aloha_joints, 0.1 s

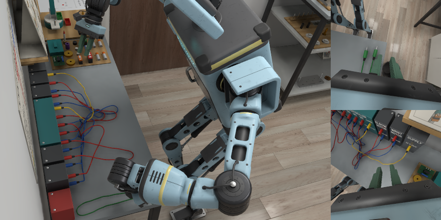R joints 128 74 -100 125 86 -58 10, 482 -275 182, 38 34 -86, 67 -74 0, 23. L joints 100 62 -86 102 98 -103 -140, 384 362 60, -51 1 -86, 1 100 1, 23. Torso joints 387. Base. Camera 668 898 1110, -32 -62 -72, -94 33 13
[1.741, 1.083, -1.504, 1.773, 1.708, -1.803, -2.439, 0.21, 2.229, 1.295, -1.741, 2.185, 1.505, -1.006, 0.180, 0.21, 0.387, 0.000, 0.000, 0.000]

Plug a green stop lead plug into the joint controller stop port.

[1.743, 1.079, -1.503, 1.777, 1.709, -1.805, -2.429, 0.21, 2.227, 1.301, -1.742, 2.183, 1.509, -1.003, 0.170, 0.21, 0.387, 0.000, -0.005, 0.000]
